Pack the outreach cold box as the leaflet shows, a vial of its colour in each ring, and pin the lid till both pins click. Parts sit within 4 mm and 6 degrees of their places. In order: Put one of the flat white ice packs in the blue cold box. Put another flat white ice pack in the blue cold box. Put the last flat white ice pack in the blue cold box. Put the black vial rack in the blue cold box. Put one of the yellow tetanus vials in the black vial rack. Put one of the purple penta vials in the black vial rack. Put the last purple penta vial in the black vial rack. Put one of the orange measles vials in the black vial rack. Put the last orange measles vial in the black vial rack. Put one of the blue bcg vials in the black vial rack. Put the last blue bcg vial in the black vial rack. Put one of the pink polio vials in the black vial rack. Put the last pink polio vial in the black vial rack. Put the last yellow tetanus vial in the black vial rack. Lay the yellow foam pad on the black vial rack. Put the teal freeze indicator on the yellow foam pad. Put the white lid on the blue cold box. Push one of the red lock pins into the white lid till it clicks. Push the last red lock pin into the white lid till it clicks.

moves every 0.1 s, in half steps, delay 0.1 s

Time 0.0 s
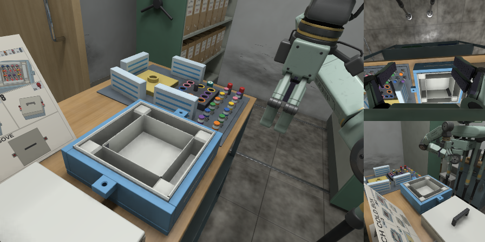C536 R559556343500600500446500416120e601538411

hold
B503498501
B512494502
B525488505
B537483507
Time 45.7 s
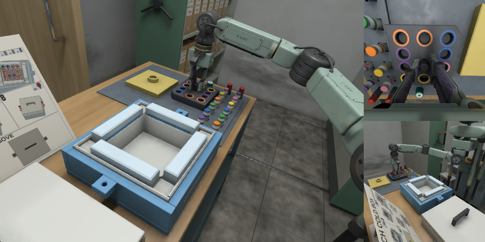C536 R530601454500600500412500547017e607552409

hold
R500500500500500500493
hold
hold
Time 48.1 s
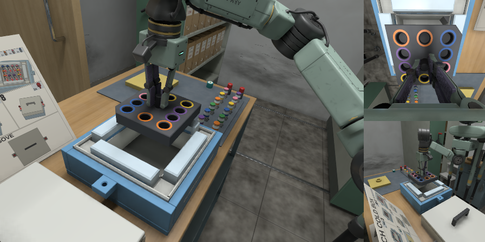C536 R496567361500600501412500547016e577528394

R494524486
R499514498
R500506500
hold
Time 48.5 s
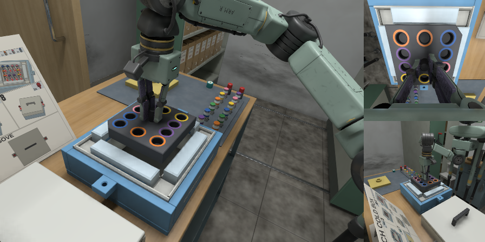C536 R494572356500600500412500547016e574530394

hold
hold
R500506500496500505500
R502516501495500509500
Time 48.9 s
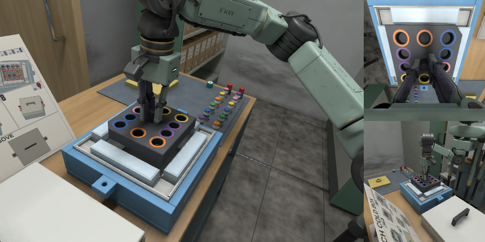C536 R494573356500600500412500547016e574530394

R502528501495502511500
R502534499495500509500
R506526502498500506500
R510512503
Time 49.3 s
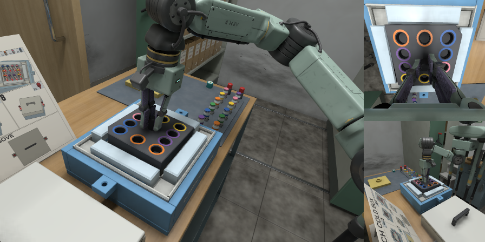C536 R495579356493600497412495547016e578534397

R507508504
R502512501501500498500
R498522499502500494500
R498532499502500492500
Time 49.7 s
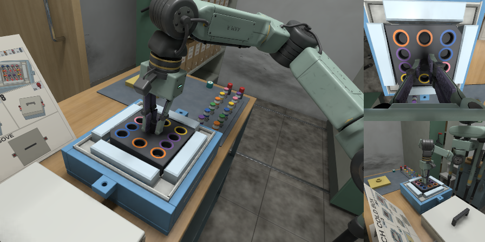C536 R496582356493600497412495548016e580535399

R499544498503500490500
R497554497505500491500
R497552497
R499542498501500496500
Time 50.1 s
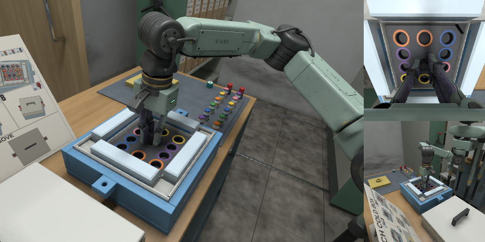C536 R495592356499600500412499548016e576538398

R498526499
R500514500500500500514
R500504500
hold
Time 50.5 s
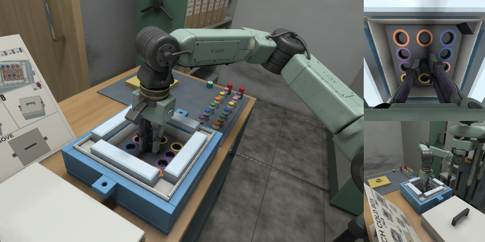C536 R494597356500600500412500548019e574540398

hold
hold
hold
R500478500
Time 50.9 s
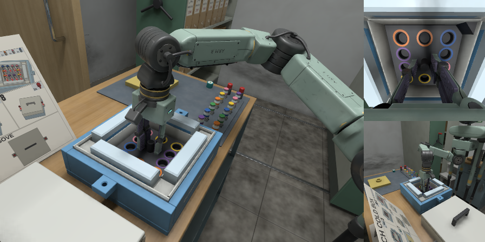C536 R494597356500600500412500548030e574541398

R503452503
R516422517
R535410536500500500508
R558426562
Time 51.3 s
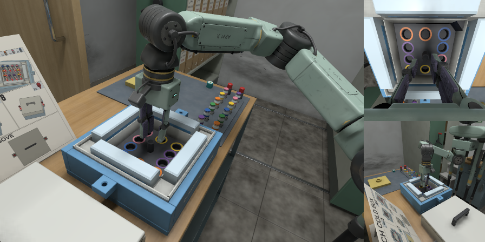C536 R497585358499600500412499548030e576536398

R575456582
R586480595
R586498595
R588506596
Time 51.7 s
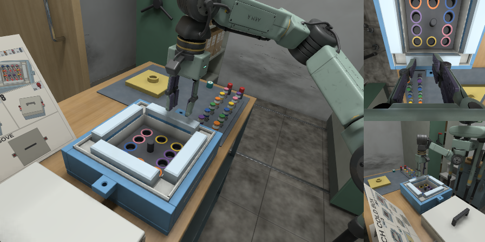C536 R513576375499600500412499548038e595533403

R591508599
R591510599
R586512593501498498500e590516500
R588516596e596494488
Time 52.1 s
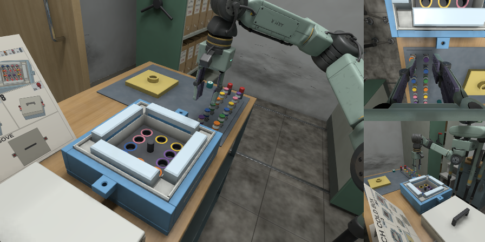C536 R532578396499600500412499547038e617538406

R585516593501500498500e587494483
R583522590
R582530588
R572540579
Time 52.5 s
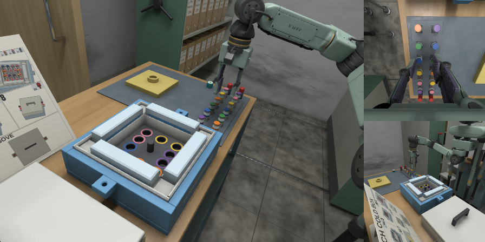C536 R551582416499600500412500547038e637540403

R560548564e548516487
R536548540e531494487
R519542520e515492492
R506528508e504502499
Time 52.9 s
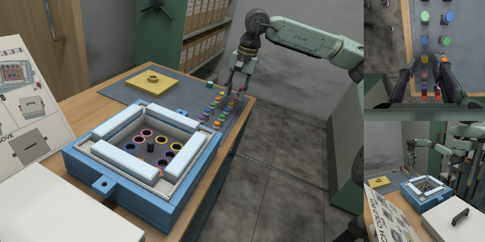C536 R562592427500600499412500547038e647544401

R501516502
hold
R500502500
hold
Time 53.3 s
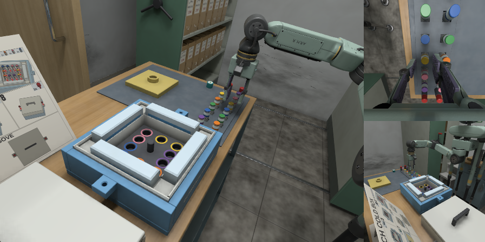C536 R562595428500600500412500547038e648544401

hold
R500506500
R499516502
R499524502
R500528500
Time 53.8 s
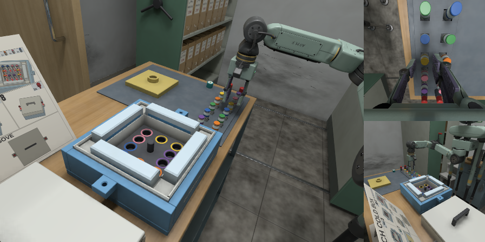C536 R562597428500600500412500547038e648545401

R500530500
R500528500500500500476
R500518500
R500508500
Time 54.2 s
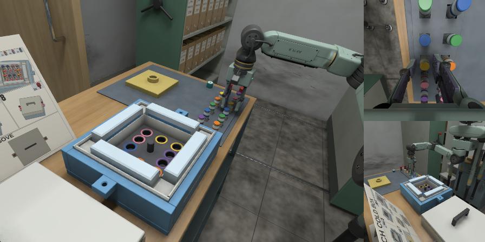C536 R562603428500600500412500547035e648548401

hold
hold
hold
R500482500
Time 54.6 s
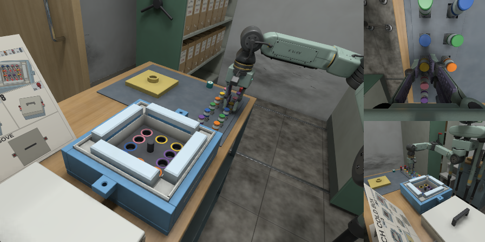C536 R562603428500600500412500547020e648549401

R499458498500500500493
R490430486
R476414470500500500504
R460414446
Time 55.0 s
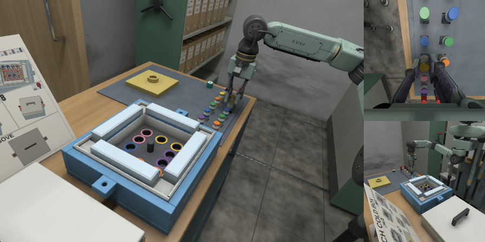C536 R560590425500600500412500547020e646542401

R445428427
R435446413
R431458406
R429466403
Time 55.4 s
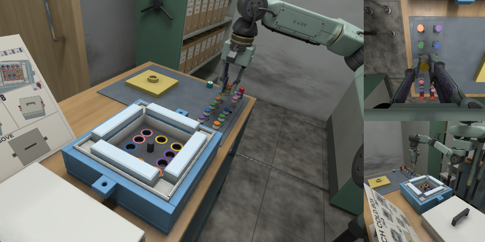C536 R548578410500600500412500547020e638534401

R427470402
R427476402
R427480398e410494506
R425484397e403498502
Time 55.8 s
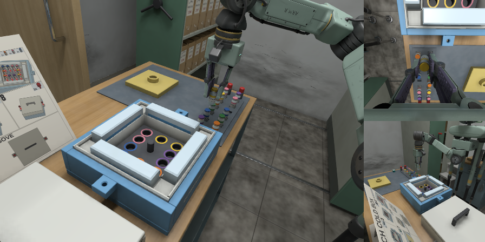C536 R533572389500600500412500547020e623527401

R425494402e404494494
R427512404e398514498
R436536414e408526499
R456562440
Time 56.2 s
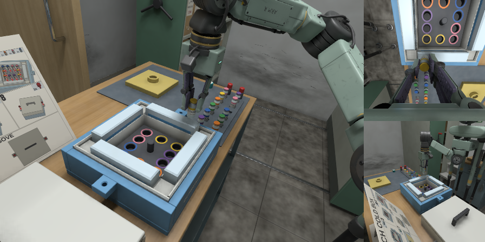C536 R517573368500600500412500547020e601528401

R476576470
R491568489
R499552498
R502530501
